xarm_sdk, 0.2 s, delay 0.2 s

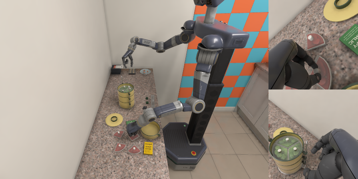R 576 -116 313, -20 43 -88, 90 43 0, 22, tips 15 21 124, 15 72 125, 7 43 74, -10 40 66, -21 39 60. L 530 386 35, 0 -1 -100, -100 1 0, 3, tips 15 -34 124, 16 -58 126, 6 -45 63, -10 -43 56, -22 -42 51. Base. Camera 474 1012 872, 4 -81 -58, -100 -3 -3
right.set_servo_cartesian([576.5, -116.0, 313.2, 179.8, -28.0, 115.6])
right.set_gripper_position(193)
right.move_thumb(14.6, 21.1, 124.1)
right.move_index(15.3, 72.5, 125.2)
right.move_middle(6.5, 43.3, 74.0)
right.move_ring(-10.1, 40.3, 66.2)
right.move_little(-21.3, 39.1, 59.6)
left.set_servo_cartesian([530.3, 385.5, 35.3, 179.7, -0.4, -90.3])
left.set_gripper_position(25)
left.move_thumb(14.9, -33.5, 124.4)
left.move_index(16.0, -57.8, 126.3)
left.move_middle(6.4, -44.8, 62.9)
left.move_ring(-10.3, -43.2, 56.0)
left.move_little(-21.9, -41.7, 50.9)
base.move(0.0, 0.0, 0.0)

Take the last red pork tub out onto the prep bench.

right.set_servo_cartesian([636.0, -101.1, 277.2, 179.6, -27.9, 115.2])
right.set_gripper_position(185)
right.move_thumb(15.6, 22.1, 124.2)
right.move_index(15.2, 72.3, 125.2)
right.move_middle(6.4, 43.4, 73.5)
right.move_ring(-10.1, 40.4, 65.7)
right.move_little(-20.9, 39.2, 58.9)
left.set_servo_cartesian([530.8, 381.6, 82.3, 180.2, -0.9, -89.8])
left.set_gripper_position(41)
left.move_thumb(14.9, -32.9, 124.5)
left.move_index(16.0, -58.6, 125.2)
left.move_ring(-10.7, -42.7, 55.7)
left.move_little(-21.4, -41.7, 50.8)
base.move(0.1, 0.1, 0.0)
